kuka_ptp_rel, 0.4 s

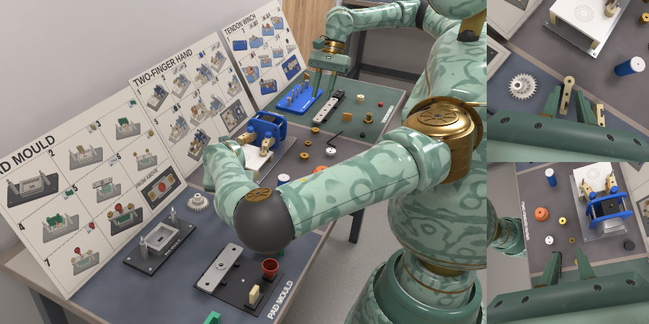R joints 96 66 -87 118 -97 82 -66, 436 -212 953, -1 46 -89, 100 1 -1, 30. L joints 89 59 -99 108 -105 54 -38, 497 201 841, 18 -46 -87, -94 -35 -1, 29. Torso joints 271. Base. Camera 70 906 1539, 40 -71 -58, -87 -49 0

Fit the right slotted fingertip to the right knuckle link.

R: PTP_REL {A1 0.01, A2 0.03, A3 0.01, A4 0.05, A5 0.00, A6 0.00, A7 0.02}
L: PTP_REL {A1 -0.78, A2 -0.78, A3 -2.38, A4 -1.42, A5 0.48, A6 -3.86, A7 0.77}
